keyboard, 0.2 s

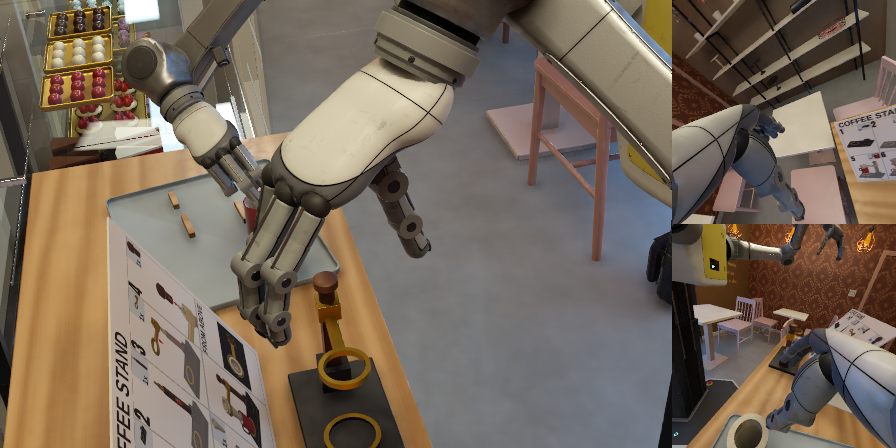R -155 728 1116, 50 86 -10, 25 -26 -93, 80, tips 11 3 134, 26 98 136, 7 99 135, -11 44 71. L -25 393 498, 0 100 0, 83 0 56, 104, tips 9 10 133, 25 -112 135, 7 -113 135, -11 -113 131. Base. Camera 899, -4 58 81, 100 7 0

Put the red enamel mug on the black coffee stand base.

R> a9 f5 w24 i1 e7 l3 x1
